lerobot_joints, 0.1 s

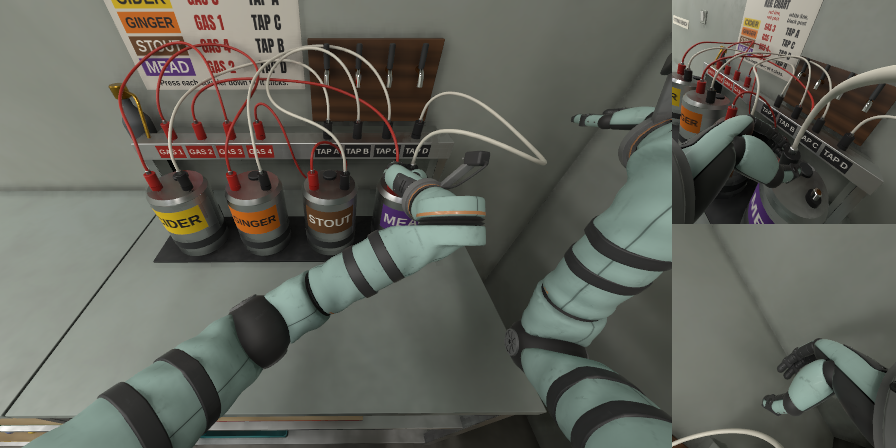R joints 57 21 23 129 30 -125 128, 557 -377 394, 95 14 -27, 15 -99 0, 34, tips 13 16 105, 18 63 105, 3 63 105. L joints 77 -9 -39 78 8 -113 173, 611 -148 270, 79 -49 -37, -53 -85 -1, 17, tips 13 -25 104, 18 -54 105, 4 -55 105. Torso joints 176. Base. Head 0 32. Camera 195 -2 535, 72 0 -70, 0 -100 0
{"right_j1.pos": 57.0, "right_j2.pos": 20.7, "right_j3.pos": 22.7, "right_j4.pos": 129.4, "right_j5.pos": 29.9, "right_j6.pos": -125.5, "right_j7.pos": 127.7, "right_grip.pos": 43, "right_thumb_x.pos": 12.9, "right_thumb_y.pos": 15.9, "right_thumb_z.pos": 104.7, "right_index_x.pos": 17.7, "right_index_y.pos": 62.7, "right_index_z.pos": 105.1, "right_middle_x.pos": 3.4, "right_middle_y.pos": 62.9, "right_middle_z.pos": 105.1, "left_j1.pos": 76.6, "left_j2.pos": -9.1, "left_j3.pos": -39.0, "left_j4.pos": 77.9, "left_j5.pos": 8.1, "left_j6.pos": -113.3, "left_j7.pos": 172.7, "left_grip.pos": 21, "left_thumb_x.pos": 13.0, "left_thumb_y.pos": -25.1, "left_thumb_z.pos": 104.1, "left_index_x.pos": 17.9, "left_index_y.pos": -54.5, "left_index_z.pos": 105.1, "left_middle_x.pos": 3.7, "left_middle_y.pos": -55.3, "left_middle_z.pos": 104.9, "t1.pos": 175.6, "forward.pos": 0.0, "left.pos": 0.0, "turn_left.pos": 0.0, "pan.pos": 0.0, "tilt.pos": 31.9}

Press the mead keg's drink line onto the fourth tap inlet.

{"right_j1.pos": 60.4, "right_j2.pos": 20.7, "right_j3.pos": 23.5, "right_j4.pos": 129.3, "right_j5.pos": 31.0, "right_j6.pos": -128.6, "right_j7.pos": 127.6, "right_grip.pos": 42, "right_thumb_x.pos": 13.3, "right_thumb_y.pos": 16.2, "right_thumb_z.pos": 104.8, "right_index_x.pos": 17.7, "right_index_y.pos": 62.7, "right_index_z.pos": 105.1, "right_middle_x.pos": 3.5, "right_middle_y.pos": 63.5, "right_middle_z.pos": 105.0, "left_j1.pos": 78.0, "left_j2.pos": -9.4, "left_j3.pos": -37.7, "left_j4.pos": 78.9, "left_j5.pos": 8.7, "left_j6.pos": -115.0, "left_j7.pos": 171.9, "left_grip.pos": 3, "left_thumb_x.pos": 14.4, "left_thumb_y.pos": -38.0, "left_thumb_z.pos": 100.1, "left_index_x.pos": 17.5, "left_index_y.pos": -46.7, "left_index_z.pos": 103.0, "left_middle_x.pos": 3.5, "left_middle_y.pos": -49.6, "left_middle_z.pos": 103.2, "t1.pos": 166.5, "forward.pos": -0.1, "left.pos": 0.1, "turn_left.pos": 0.0, "pan.pos": -0.1, "tilt.pos": 31.9}
